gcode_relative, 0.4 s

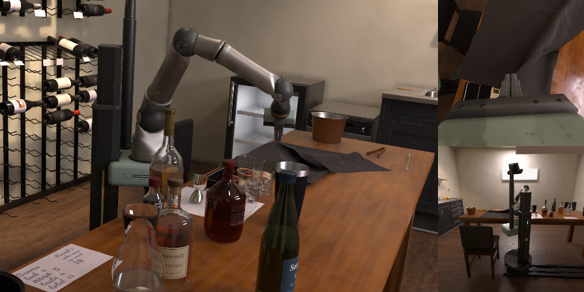R 506 -172 911, 15 53 -83, 97 -25 1, 2. Base. Camera 69 -2072 1331, 11 97 -24, 99 -10 8

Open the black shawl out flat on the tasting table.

G91 G1 X-66.1 Y33.7 Z-32.2 A-2.3 B1.2 C12.9 S0.0
